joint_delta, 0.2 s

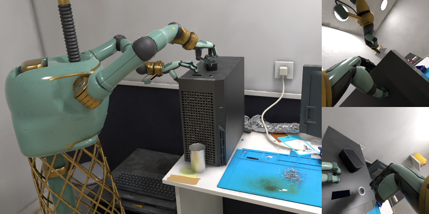R joints 130 25 66 84 -98 -60 62, 526 -93 1161, 24 0 -97, 97 3 24, 0, tips 18 38 68, 15 40 105, 5 37 63. L joints 107 33 63 121 -6 54 -66, 474 -7 1093, 64 -38 -66, -57 33 -75, 63, tips 13 -3 105, 18 -79 105, 4 -79 105. Torso joints 726. Camera 8 -1254 1520, 24 89 -38, 95 -30 -9

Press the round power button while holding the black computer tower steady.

R486506479532467522541500t500500500i500500500m500499500 L498497498493503496500485t501494500i500505500m500505500
